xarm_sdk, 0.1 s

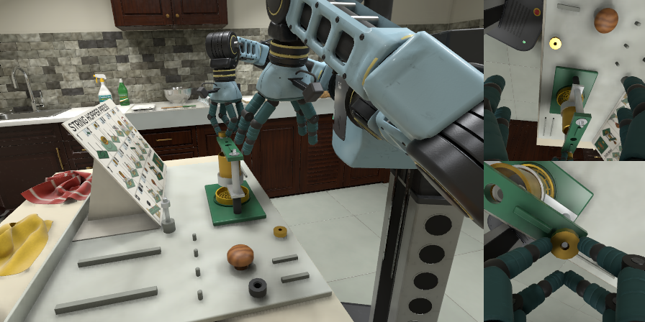R 415 2 194, -1 0 -100, 84 -54 -1, 22, tips 18 -18 130, 19 20 130, -19 5 126, -19 -6 126. L 262 259 242, 14 -21 -97, 85 53 1, 112, tips 18 66 131, 19 -66 131, -19 -67 131, -19 66 131. Base. Camera 229 754 377, 19 -92 -34, -98 -18 -4
right.set_servo_cartesian([415.3, 1.9, 193.8, -179.5, 0.5, 57.4])
right.set_gripper_position(165)
right.move_thumb(18.4, -18.3, 130.3)
right.move_index(18.6, 19.5, 130.5)
right.move_middle(-18.6, 5.3, 125.6)
right.move_ring(-18.6, -6.2, 125.7)
left.set_servo_cartesian([262.0, 258.6, 241.9, 179.4, 14.3, 121.6])
left.set_gripper_position(850)
left.move_thumb(18.2, 66.1, 131.5)
left.move_index(18.6, -65.9, 131.1)
left.move_middle(-18.6, -66.5, 131.1)
left.move_ring(-18.6, 66.3, 131.1)
base.move(0.0, 0.0, 0.0)

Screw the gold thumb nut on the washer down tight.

right.set_servo_cartesian([414.3, 3.2, 194.3, -179.5, 0.6, 54.5])
right.set_gripper_position(54)
right.move_thumb(18.1, -1.8, 123.4)
right.move_index(15.6, -6.5, 118.5)
right.move_middle(-18.6, -3.8, 120.8)
right.move_ring(-18.6, 2.4, 121.0)
left.set_servo_cartesian([261.5, 258.6, 242.1, 179.4, 14.4, 121.6])
left.move_index(18.6, -65.8, 131.2)
left.move_middle(-18.6, -66.4, 131.2)
left.move_ring(-18.6, 66.2, 131.2)
